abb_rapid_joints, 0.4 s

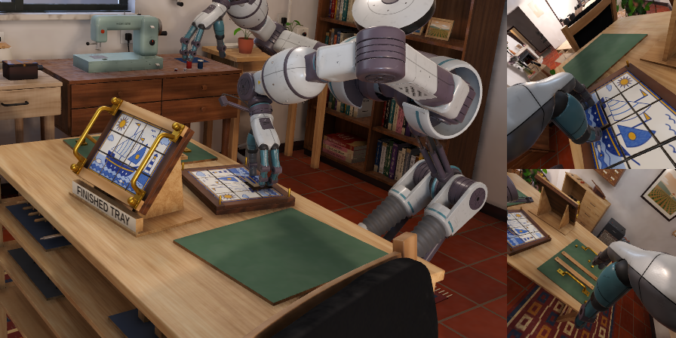R joints 13 91 58 123 95 -84 24, 560 -430 294, 0 0 -100, 98 21 0, 119, tips 21 -14 152, 30 130 154, 6 130 155. L joints 150 22 -116 114 96 -104 169, 642 73 54, 3 1 -100, -10 -100 -1, 53, tips 21 -19 153, 30 -93 155, 6 -93 154. Torso joints 283. Base. Camera 1640 1587 693, -51 -79 -32, -85 52 8
T_ROB_R: MoveAbsJ [12.9,91.0,57.8,122.9,95.3,-84.5,23.8], vmax, fine, tool0;
T_ROB_R: g_MoveTo 119.0;
T_ROB_R: Set_thumb [21.3,-13.5,151.9];
T_ROB_R: Set_index [29.9,129.6,153.6];
T_ROB_R: Set_middle [5.8,130.3,154.5];
T_ROB_L: MoveAbsJ [149.7,22.0,-115.9,113.7,95.8,-103.5,169.5], vmax, fine, tool0;
T_ROB_L: g_MoveTo 53.4;
T_ROB_L: Set_thumb [21.1,-19.2,153.2];
T_ROB_L: Set_index [30.1,-92.9,154.7];
T_ROB_L: Set_middle [5.5,-93.1,154.2];
Set_torso [282.9];
Set_base [0.0,0.0,0.0];

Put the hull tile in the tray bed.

T_ROB_R: Set_thumb [21.3,-13.4,152.0];
T_ROB_R: Set_index [30.0,129.5,153.6];
T_ROB_R: Set_middle [5.7,130.2,154.5];
T_ROB_L: MoveAbsJ [149.4,22.0,-116.0,113.5,95.9,-103.4,169.6], vmax, fine, tool0;
T_ROB_L: g_MoveTo 38.8;
T_ROB_L: Set_thumb [21.6,-25.7,152.5];
T_ROB_L: Set_index [30.1,-89.3,154.3];
T_ROB_L: Set_middle [5.6,-90.4,153.7];
Set_base [0.0,0.1,0.0];
